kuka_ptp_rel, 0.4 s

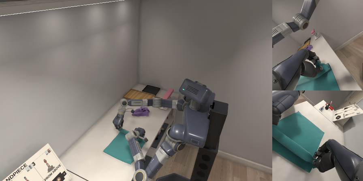R joints 5 76 -67 43 89 -76 -56, 595 24 73, -1 -10 -100, 4 99 -10, 1, tips 15 28 124, 22 46 124, 4 43 124, -11 43 56, -22 42 51. L joints 55 54 -88 105 95 -60 -50, 386 25 69, 1 -32 -95, -3 95 -32, 4, tips 20 -40 124, 23 -64 124, 9 -53 128, -10 -43 56, -22 -42 51. Torso joints 521. Base. Camera -35 1060 1179, 37 -78 -51, -90 -44 2

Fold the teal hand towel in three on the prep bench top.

R: PTP_REL {A1 -6.21, A2 0.27, A3 -2.41, A4 -6.24, A5 0.55, A6 3.18, A7 -0.17}
R: GRIP(0.0)
L: PTP_REL {A1 9.28, A2 -5.03, A3 -2.63, A4 -3.15, A5 5.28, A6 -3.15, A7 -13.16}
L: GRIP(0.0)
